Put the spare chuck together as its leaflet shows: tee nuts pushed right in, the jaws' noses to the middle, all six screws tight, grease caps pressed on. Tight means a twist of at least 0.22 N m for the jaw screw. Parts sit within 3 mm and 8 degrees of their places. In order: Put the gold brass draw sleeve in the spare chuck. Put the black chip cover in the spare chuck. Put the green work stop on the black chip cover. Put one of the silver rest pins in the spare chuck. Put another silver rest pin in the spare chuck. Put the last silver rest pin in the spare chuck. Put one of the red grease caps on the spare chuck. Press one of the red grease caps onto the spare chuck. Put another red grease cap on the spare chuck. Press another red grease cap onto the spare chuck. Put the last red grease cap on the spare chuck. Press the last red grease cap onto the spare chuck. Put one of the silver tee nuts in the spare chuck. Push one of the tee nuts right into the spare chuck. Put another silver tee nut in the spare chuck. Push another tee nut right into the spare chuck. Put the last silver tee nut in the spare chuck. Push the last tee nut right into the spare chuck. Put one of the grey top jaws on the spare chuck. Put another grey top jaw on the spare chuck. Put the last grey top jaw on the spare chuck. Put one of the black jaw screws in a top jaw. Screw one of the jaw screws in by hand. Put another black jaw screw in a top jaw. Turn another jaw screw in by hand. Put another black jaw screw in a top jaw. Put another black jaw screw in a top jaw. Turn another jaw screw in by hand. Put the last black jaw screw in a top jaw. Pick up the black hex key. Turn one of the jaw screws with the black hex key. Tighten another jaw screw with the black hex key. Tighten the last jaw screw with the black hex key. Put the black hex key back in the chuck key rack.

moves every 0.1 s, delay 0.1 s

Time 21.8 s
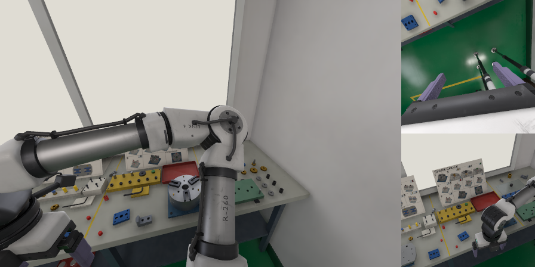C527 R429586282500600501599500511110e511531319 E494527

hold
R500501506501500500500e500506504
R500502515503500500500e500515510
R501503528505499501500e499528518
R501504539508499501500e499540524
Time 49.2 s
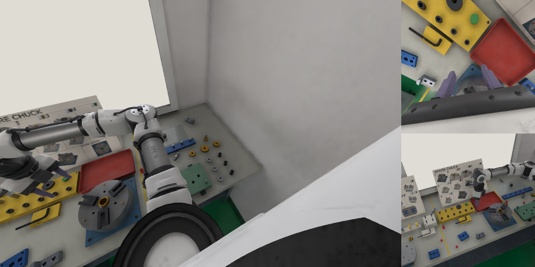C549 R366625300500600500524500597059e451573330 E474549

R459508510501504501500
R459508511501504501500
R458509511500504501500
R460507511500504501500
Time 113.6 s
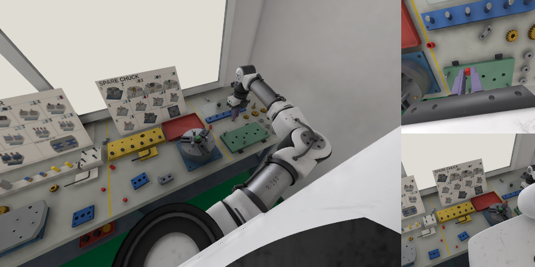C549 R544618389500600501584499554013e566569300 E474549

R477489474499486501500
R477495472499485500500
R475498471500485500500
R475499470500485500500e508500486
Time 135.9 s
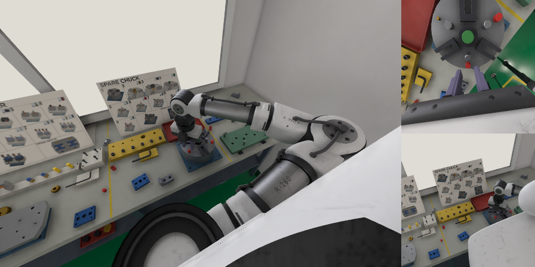C549 R487620340500600501593500464028e566555296 E474549

R492483497500498500500
R484484494500496500500
R474490490500491500500e486490516
R466498487500487500500
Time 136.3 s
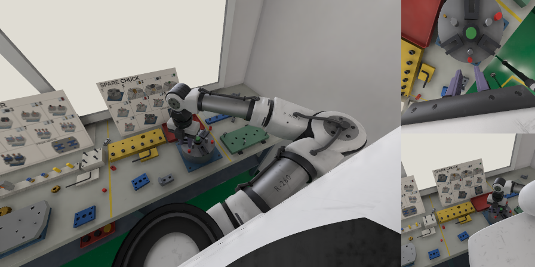C549 R482613339500600501595500468028e562552300 E474549

R461503485500486500500
R460505484500486500500
R459505484500485500500e470498529
R459505484500485500500
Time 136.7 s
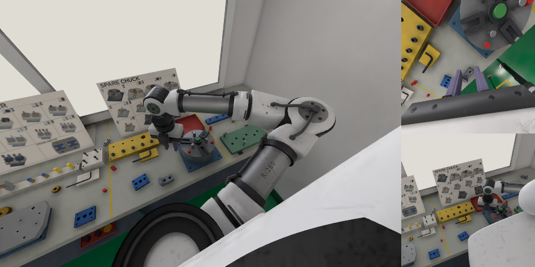C549 R466615332500600501599500489028e552552312 E474549

R458504484500486500500
R458504484500486501500
R458505484500486501500e460499525
R458505484500485500504
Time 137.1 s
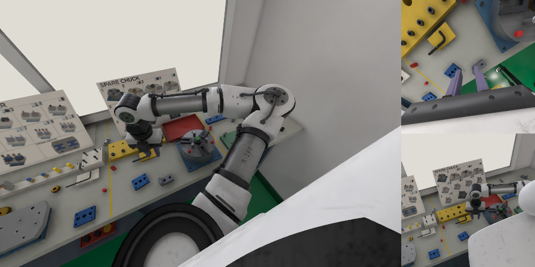C549 R448616326500600501600500510028e536551324 E474549

R457504484500485500500
R457504484500486500500
R458505484500486501497e454502516
R458505483500485501500
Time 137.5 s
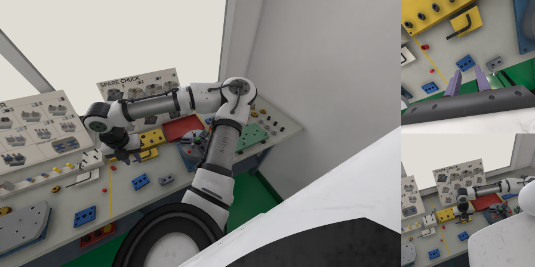C549 R430618319500600501595499530032e516552333 E474549

R459504483500485500500
R460505484500486500500
R463510485500488501500e459506505
R468515486500490501500
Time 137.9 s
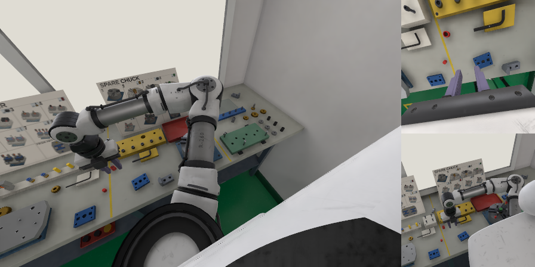C549 R412620312500600501587500550029e497554337 E474549

R474519488500494500500
R478522489
R482525491
R484526491e480511501
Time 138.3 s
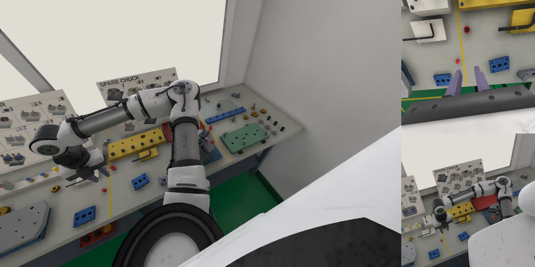C549 R401628307500600501583500556029e485559338 E474549

R486525492
R489523493
R493522495
R496520497500500501503
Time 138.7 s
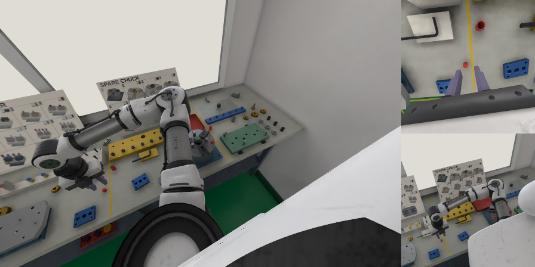C549 R396639304500600501583500556029e478564338 E474549

R498518498
R499517499e496506500
R499512500
R500507501500500500496
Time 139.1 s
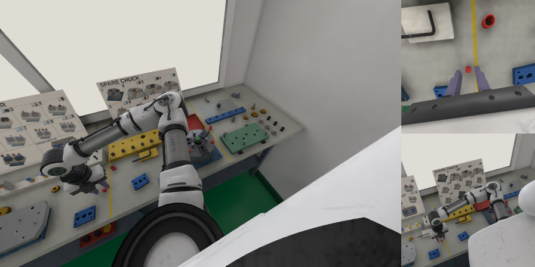C549 R395647303499600501583500556032e476567338 E474549

hold
R500501500
R500500500500500500468
hold
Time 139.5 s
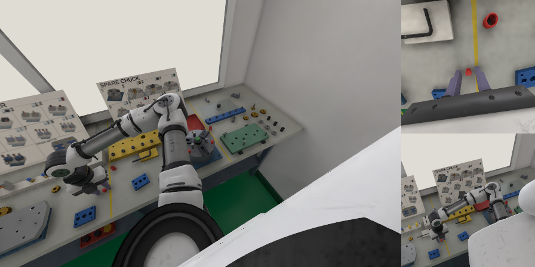C549 R395648304499600501583500556021e476568338 E474549

hold
hold
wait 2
R500493500
R500484500
